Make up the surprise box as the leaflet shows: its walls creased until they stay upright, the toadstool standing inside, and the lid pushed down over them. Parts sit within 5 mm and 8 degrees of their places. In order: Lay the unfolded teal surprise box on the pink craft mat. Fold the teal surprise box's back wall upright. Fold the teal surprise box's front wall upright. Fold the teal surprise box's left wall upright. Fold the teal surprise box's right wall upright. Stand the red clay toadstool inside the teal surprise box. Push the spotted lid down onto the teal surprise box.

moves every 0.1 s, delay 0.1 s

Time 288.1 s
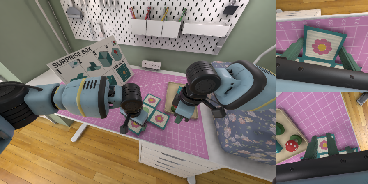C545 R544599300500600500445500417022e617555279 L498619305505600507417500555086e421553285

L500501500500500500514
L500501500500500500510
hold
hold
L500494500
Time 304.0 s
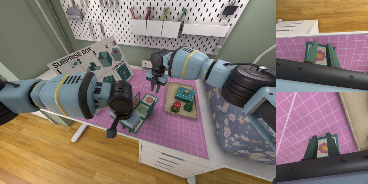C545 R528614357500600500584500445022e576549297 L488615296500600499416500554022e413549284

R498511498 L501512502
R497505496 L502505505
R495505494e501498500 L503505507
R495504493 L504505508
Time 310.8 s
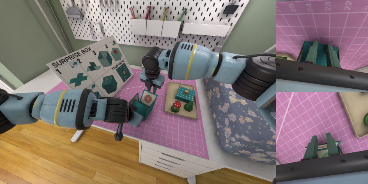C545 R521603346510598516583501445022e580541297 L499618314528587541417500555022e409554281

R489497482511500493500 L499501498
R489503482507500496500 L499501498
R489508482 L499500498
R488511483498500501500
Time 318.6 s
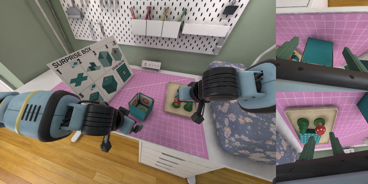C545 R553592322504586550400500507037e626541272 L493607304530584545417500555110e400549278

R506525525500495500500
R505527523500496500500
R504528519500497500500
R503522513e497506503
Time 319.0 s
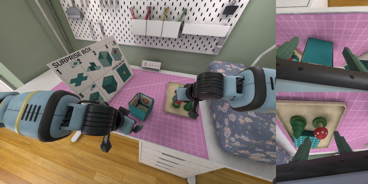C545 R556603332501587550400501500057e625546272 L493607304530584545417500555110e400549278

R501514507
R500506503
hold
hold
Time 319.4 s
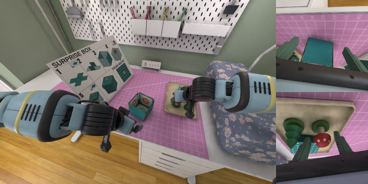C545 R557610335500587550400501499057e624548273 L493607304530584544417500555110e400549278

R500500500500500500479
hold
hold
hold
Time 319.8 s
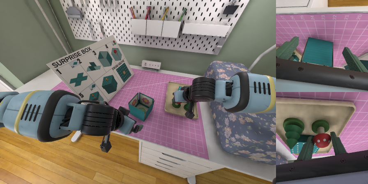C545 R557610335500587550400501499040e624548273 L493607304530584545417500555110e400549278

R500497500500500500493
R500484497
R500468492
R501457483
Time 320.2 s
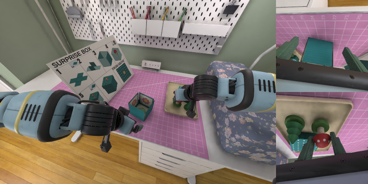C545 R557605334500587550400501499040e625547273 L493607304530585544417500555110e400549278

R502456478e510481489
R502472484
hold
hold
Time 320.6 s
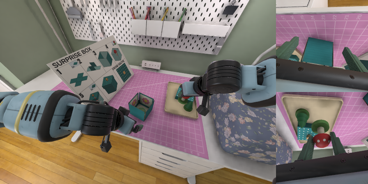C545 R557591328500586550400500499040e628540269 L493607304530584545417500555110e400549278

hold
R488493499500493500500
R474487499500486500500
R464485499500480500500
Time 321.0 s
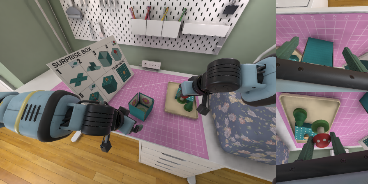C545 R553589327496587550400501492040e627540270 L493607304530585545417500555110e400549278

R458486499500477500500e484491515
R454489499500476500500e480492518
R453493498500475501500e478495518
R452497498500475501500
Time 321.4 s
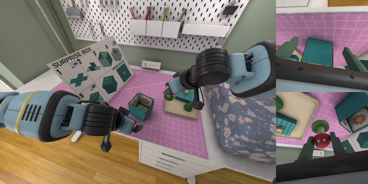C545 R535584327480587545409501458040e620537277 L493607304530585544417500555110e400549278

R452498498500475501500
R453501497500476500500
R456503497500477500500
R464504498500480501500e477502513
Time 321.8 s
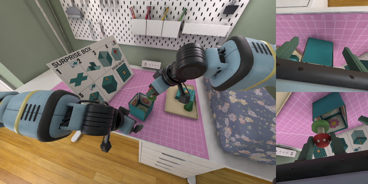C545 R514583326465587535431501428040e609537285 L493607304530585545417500555110e400549278

R475504499500486501500
R488502499501493500500
R497500500
hold
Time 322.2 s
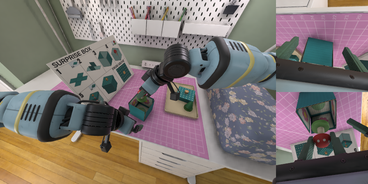C545 R505585326459587528445501417040e602538289 L493607304530584545417500555110e400549278

R500500500
R500503500
R500521499
R500539498
R500546498e498522501
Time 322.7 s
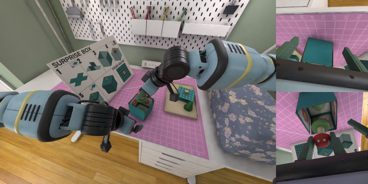C545 R505588326459587528444501417040e602540290 L493607304530584545417500555110e400549278

R499543499e497519501
R499533499
R500523499
R500513500
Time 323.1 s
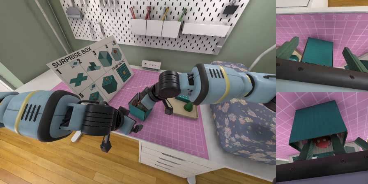C545 R505607325459587528444501417040e601549290 L493607304530585544417500555110e400549278

R500508500
hold
hold
R501500500499500500514
